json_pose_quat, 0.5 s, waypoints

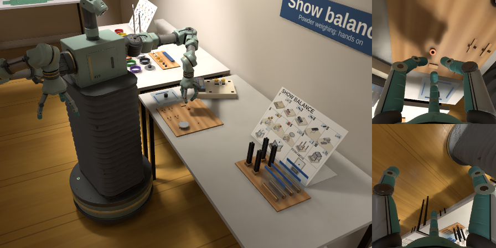R 339 -328 304, 0 0 -100, 0 100 0, 142, tips 0 -82 147, 71 41 147, -71 41 147. L 299 403 66, 0 -1 -100, 51 -86 0, 32, tips 0 24 147, 20 -12 146, -21 -12 146. Base. Camera 1520 -662 1029, -62 54 -58, 64 77 2
{"right": {"position": [0.339, -0.328, 0.304], "rotation": [0.001, -0.001, -1.000, 0.000], "gripper": 0.142, "thumb": [0.000, -0.082, 0.147], "index": [0.071, 0.041, 0.147], "middle": [-0.071, 0.041, 0.147]}, "left": {"position": [0.299, 0.403, 0.066], "rotation": [0.003, 0.965, 0.262, -0.002], "gripper": 0.032, "thumb": [0.000, 0.024, 0.147], "index": [0.020, -0.012, 0.146], "middle": [-0.021, -0.012, 0.146]}, "base": [0.000, 0.000, 0.000]}

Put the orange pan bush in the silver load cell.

{"left": {"position": [0.310, 0.406, 0.015], "rotation": [0.002, 0.965, 0.262, 0.001], "index": [0.020, -0.013, 0.146]}}
